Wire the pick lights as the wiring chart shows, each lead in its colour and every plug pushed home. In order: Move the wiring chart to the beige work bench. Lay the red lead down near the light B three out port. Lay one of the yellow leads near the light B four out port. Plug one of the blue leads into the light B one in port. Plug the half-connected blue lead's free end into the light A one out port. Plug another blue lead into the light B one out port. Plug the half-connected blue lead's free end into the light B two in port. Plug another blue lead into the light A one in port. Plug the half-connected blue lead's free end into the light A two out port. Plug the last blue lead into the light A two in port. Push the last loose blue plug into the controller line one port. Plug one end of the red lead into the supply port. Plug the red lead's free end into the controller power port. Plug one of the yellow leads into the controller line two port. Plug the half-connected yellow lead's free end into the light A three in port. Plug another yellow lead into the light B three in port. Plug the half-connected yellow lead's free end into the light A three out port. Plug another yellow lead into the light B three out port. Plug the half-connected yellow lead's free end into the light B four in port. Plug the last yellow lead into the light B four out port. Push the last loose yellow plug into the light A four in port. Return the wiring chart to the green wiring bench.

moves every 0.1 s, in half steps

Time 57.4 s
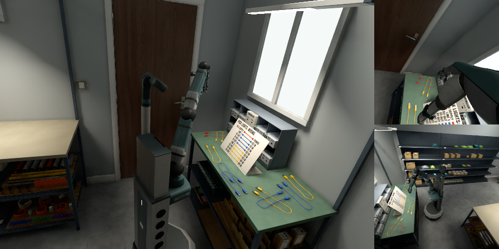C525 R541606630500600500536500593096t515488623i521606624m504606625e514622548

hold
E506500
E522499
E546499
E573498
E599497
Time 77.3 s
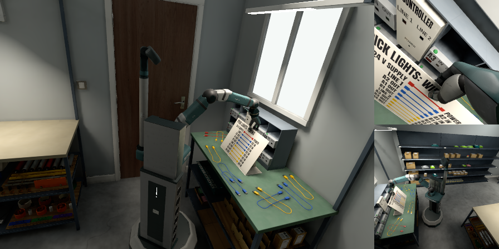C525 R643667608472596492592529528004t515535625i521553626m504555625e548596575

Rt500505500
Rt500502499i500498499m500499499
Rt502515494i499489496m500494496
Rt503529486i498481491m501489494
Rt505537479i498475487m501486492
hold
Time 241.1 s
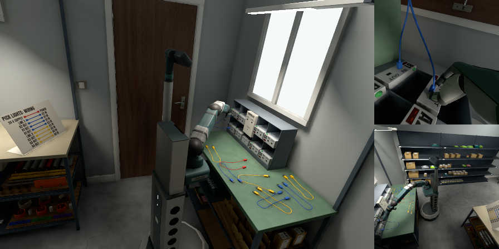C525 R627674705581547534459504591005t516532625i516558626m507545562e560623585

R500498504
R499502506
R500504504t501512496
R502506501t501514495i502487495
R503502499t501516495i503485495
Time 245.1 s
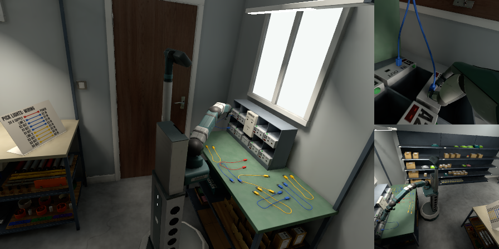C525 R630674707581548533460504592003t518533624i516557626m507545563e562629587

R500500500
R497500498
R495498497
hold
R497496498
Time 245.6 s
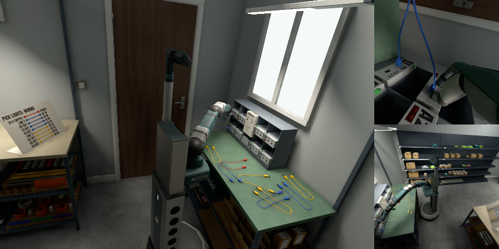C525 R630674706581548533460504592003t517533624i516557626m507545563e562627586

R494496499
R494496499501500498500t504537481i508462477
hold
hold
R497496498
Rt503529488i506471485
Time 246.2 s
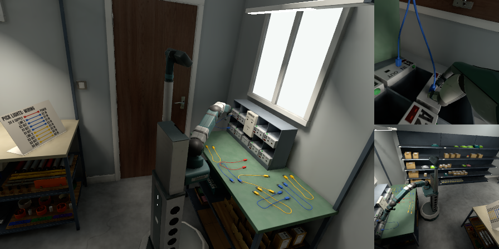C525 R630674707581547534460504592003t516533624i516557626m507545563e562626586

R497496498t501510497i502489496
R499496497t500499500i500501500
Rt500497500i500503500
R498498496t500496500i500505500
Rt499492500i499511499m500498503
Rt499494500i499509499m500499504
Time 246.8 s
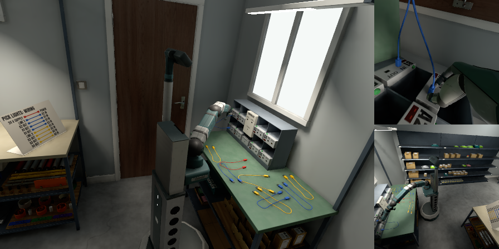C525 R629674706581547534460504591012t516527624i516563626m507545564e561626586

Rt499498500i499505500m499499507
Rm499500506
R495494497i500499500m500500506
R490488494m500499503
R478480489500498500500m500500502
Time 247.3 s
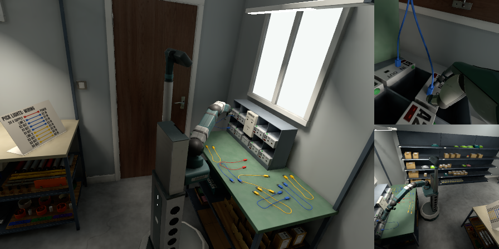C525 R628673706581547534460504591016t515525624i515568625m506543573e561624585

R470472484m500500502
R463466480499496502500
R461464479497496501500
R471472485
R485482491500498500500
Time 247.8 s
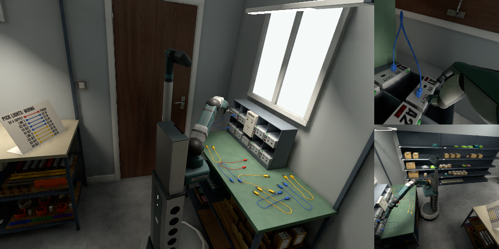C525 R619664701580547536457504590015t515525624i515568625m506543574e556612579

hold
R498498499
hold
R500500500
R499500497t500496500i500504500
R492492482
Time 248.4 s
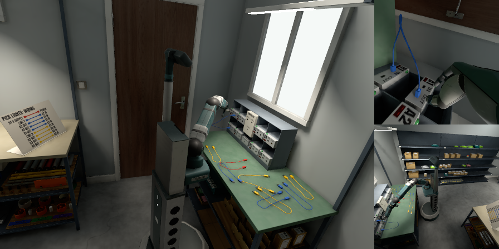C525 R618663701580547536457504590016t515525624i515569625m506543574e555611579

R484480465t500497500
R474472445
R471468436
R469466430
R470466429
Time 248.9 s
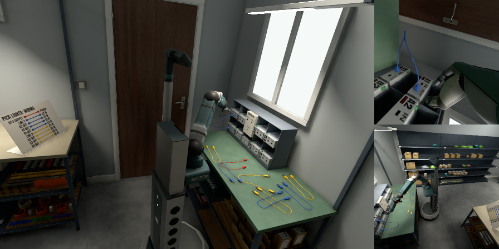C525 R611655684580547537456504590021t515522624i515572625m506543574e550596566

R470468429
R470468429
R470468429
R473468433
R477472445
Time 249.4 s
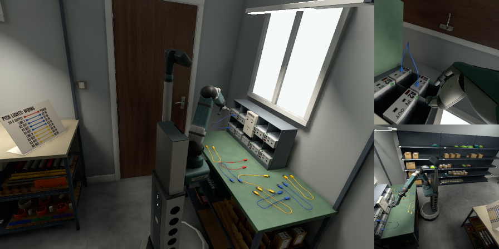C525 R602647666580547537456504590021t515522624i515572625m506543574e542584549

R484480460
R493490477
R498494487
hold
hold
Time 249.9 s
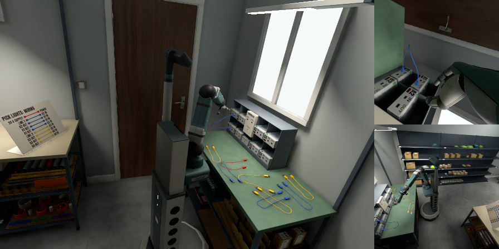C525 R600644661580547537456504590021t515522624i515572625m506543574e539581542

hold
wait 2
R520512470499508506500
R541524438499518513500
R554530418500522516500
R559534409500526516500
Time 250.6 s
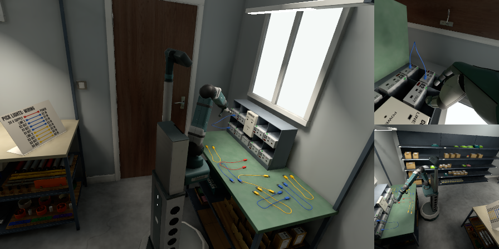C525 R607649650580554528466501594021t515522624i515572625m506543574e539580538

R563540402500528519500
R566542397500532519500
R568542394500532519500
R568542394500534519500
R568542394502536520500
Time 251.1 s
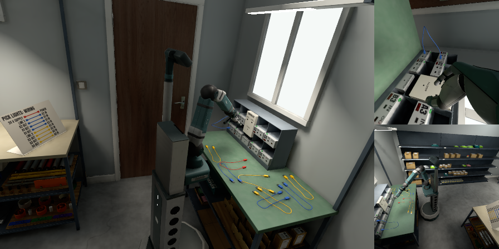C525 R624661622574567507494497600021t515522624i515572625m506543574e540579532

R571542393502536520500
R572540391503536518500
R570542390503538518500
R568542389505538519500
R568540389506540517500
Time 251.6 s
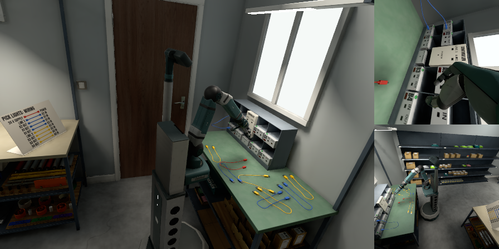C525 R639672596561579488526495596021t515522624i515572625m506543574e546580530

R570540390507540516500
R571542389507540516500
R572542387507540516500
R570542386508540514500
R570542386508540514500
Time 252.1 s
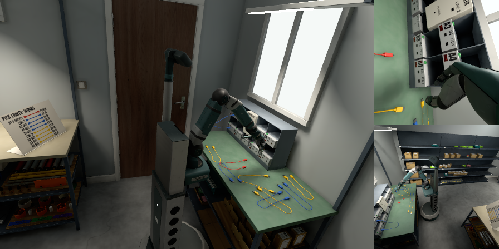C525 R656683567540588475560495580021t515522624i515572625m506543574e557583528

R570544386508538514500
R569544388509538512500
R566542388510538511500
R562546395510534511500
R559552409508530510500
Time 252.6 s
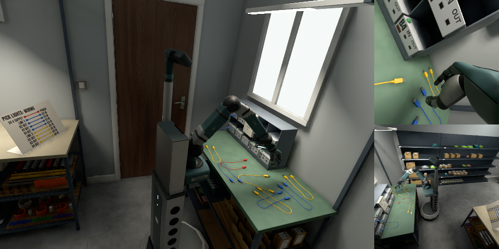C525 R674697536517595473586499551021t515522624i515572625m506543574e574591523

R548560435506520506500
R536564459503512502500
R524560479
R516550493
R509534501
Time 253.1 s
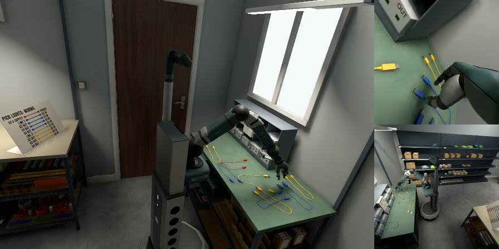C525 R683713527511596475591500541021t515522624i515572625m506543574e587601520

R504518500
hold
hold
hold
R501514498
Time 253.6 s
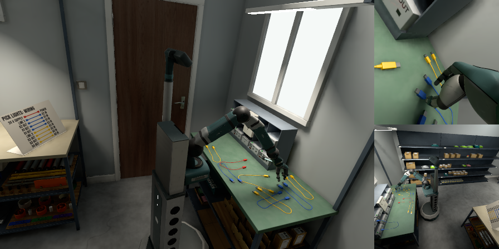C525 R683715527511596475591500541021t515522624i515572625m506543574e589603520

R500528496500502500500
R501540494
R502542492
R500538493
R500528496500502500500
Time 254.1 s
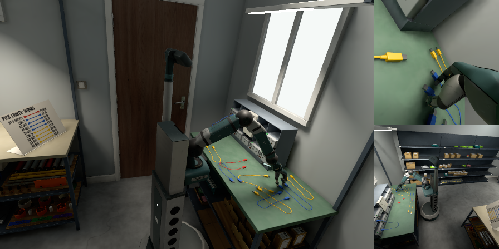C525 R684726525511596475592500540021t515522624i515572625m506543574e593608520

R501520498
R501516498
hold
hold
Rt500505500i500496500
hold
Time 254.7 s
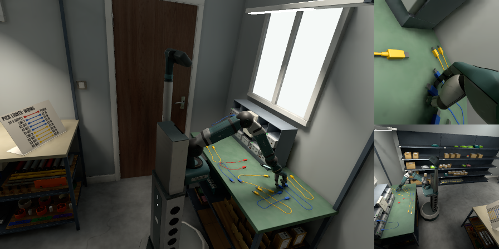C525 R684728525511596475592500539019t515523624i515571625m506543574e595610520

Ri500496500
Rt500504500i500495500
Rt500504500i500495500
Rt500504500i500495500
Rt500504500i500494500
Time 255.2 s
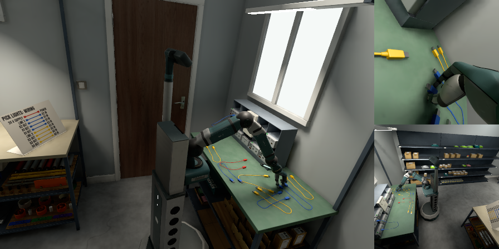C525 R684728525511596475592500539011t515529624i515566626m506543574e595610520

Rt500504500i500494500
Rt500504500i501493500
Rt500504500i501492499
Rt500504500i501491499
Rt501500500i500496499
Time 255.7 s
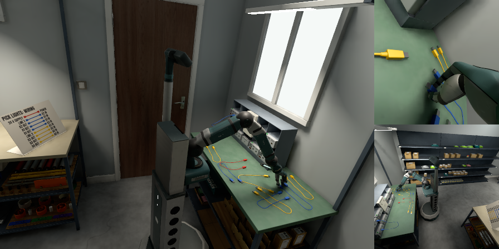C525 R684728525511596475592499539004t515533625i515561627m506543574e595610520

Rt501508497i502489496m500500499
Rt502517494i504481493m500500497
Rt502524491i504476490
R498502499t502523491m500500497
R500492500i501477490m500500497
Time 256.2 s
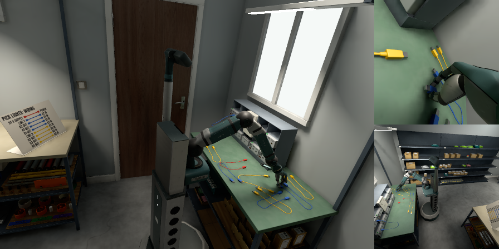C525 R684727525511596475592500539000t512535623i524558626m506543571e595610520

R500478500t505522492m500500497
R507448492t508518493i497480491m500500497
R512422484500504500500t509512497i499487495m500500497
R517404480503506499500t508510497i498490496m500500497
R519394476504510500500t506510497i498489496m500500497
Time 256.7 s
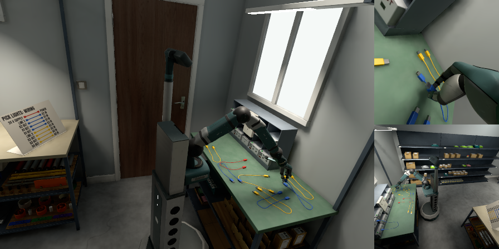C525 R686711522511596475593499537003t516534624i517559626m507544567e588603518

R520384470510518499500i500489497m500500497
R518378469516526496500t500510497m500501498
R516376470524534491500
R513378470530540488500
R512376472535544488500
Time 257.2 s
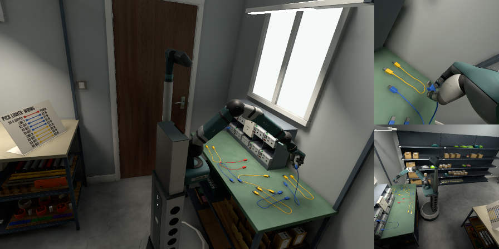C525 R691675514513599493599488506003t518534624i515559626m507544564e576592515

R511378474538544488500
R510376476536542486500
R507378481532536489500t499510497i502489496m500501499
R506376485527528490500
R503376490520520493500
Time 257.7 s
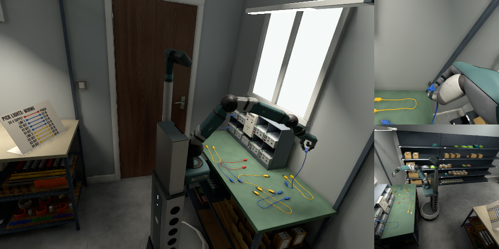C525 R694641510525595517593482468004t518534624i516559626m507545563e566586513

R501374494515514495500
R499374497513512494500
R499378497512510495500
R498388499512510495500t498510497
R498406499509508496500
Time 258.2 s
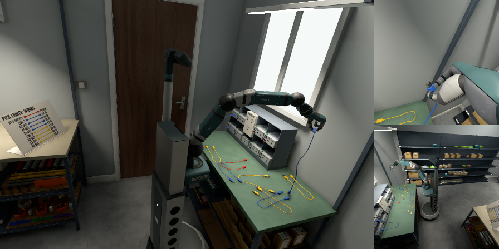C525 R694608510531591526588482456004t517534624i516559626m507545563e564585513

R498426499507506497500
R500452500505504499500
R500476500
R500492500501500498500
hold
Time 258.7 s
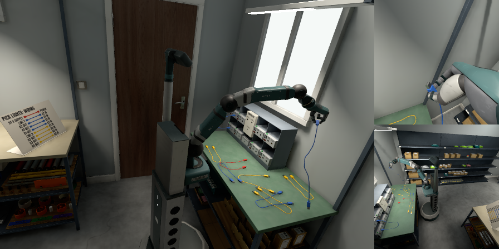C525 R694599510533590527587483453004t515534624i516559626m507545563e566586513

hold
hold
hold
hold
hold
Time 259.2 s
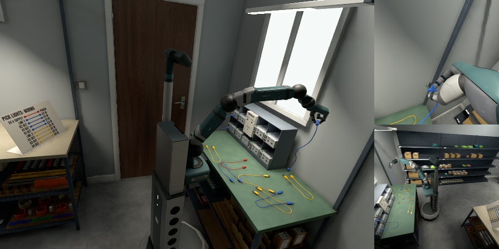C525 R694599510533590527586482453004t515534624i516559626m507545563e566586513

hold
hold
hold
hold
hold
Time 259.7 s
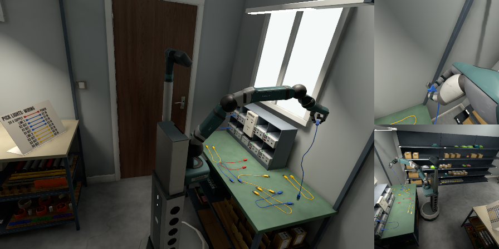C525 R694599510533590527586482453004t515534624i516559626m507545563e566586513

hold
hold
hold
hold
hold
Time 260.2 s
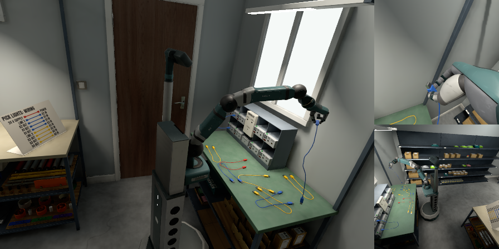C525 R694599510533590527586482453004t515534624i516559626m507545563e566586513

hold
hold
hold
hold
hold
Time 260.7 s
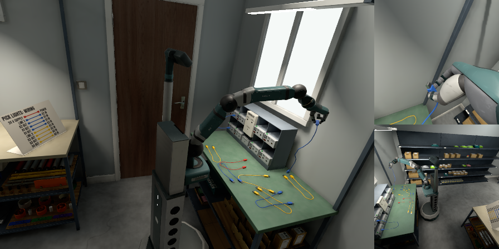C525 R694599510533590527586482453004t515534624i516559626m507545563e566586513

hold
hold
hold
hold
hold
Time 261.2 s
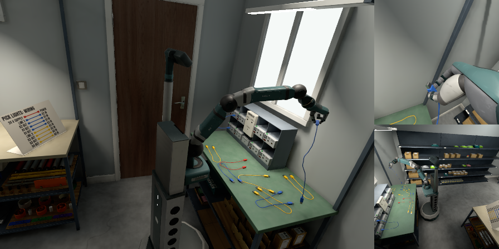C525 R694599510533590527586482453004t515534624i516559626m507545563e566586513

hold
R484490530508500502500
R465480563513500505500
R451474583516500507500
R445474588518500509500t502512496i502488496
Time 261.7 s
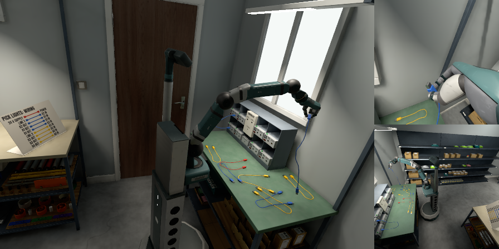C525 R686595524530588536587491451004t515534624i516559626m507545563e561583516

R440476592519500511500t502514495i502486495
R431474596521500512500t502516494i503483494
R424474597520502514500t502518494i503481493
R419474594520502514500t502520492i504479491
R419476589519502516500t502522491i504477490
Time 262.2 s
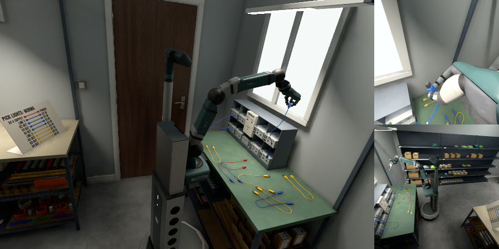C525 R666588549521583552586510450003t516534624i518559626m507545563e549579519

R422482588518502517500
R432488595518502517500
R445496600517502519500
R460506606517502519500
R471516615515502518500
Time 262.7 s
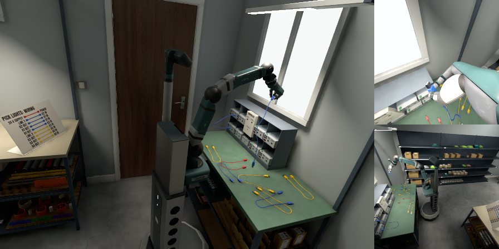C525 R650587574509576564582531451003t515534624i516559626m507545563e544578523

R475524620512500519500
R476528623511500521500
R470530624509502520500
R465532621509502520500
R460536611506502517500
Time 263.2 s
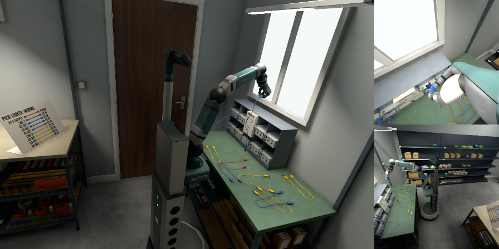C525 R642595606497571571573550454003t515534624i516559626m507545563e553582533

R458542598503502518500
R460548579499502518500
R462554559494500518500
R466562538489498519500t503519493i503480492
R467568520486498520500t503512496i502487495
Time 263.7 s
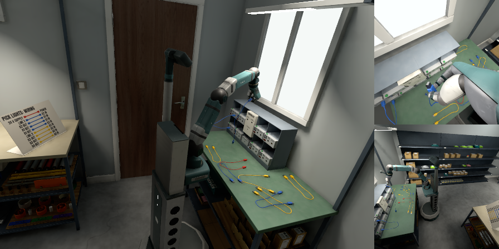C525 R632610622485573567563559450003t515534624i516559626m507545563e556586542

R464572509486498520500t502510498i502490497
R457574502484498519500t502511497i502488496
R451574501484500519500
R445574502484500519500t501514495i502486495
R441576502483500518500t502516494i503484494
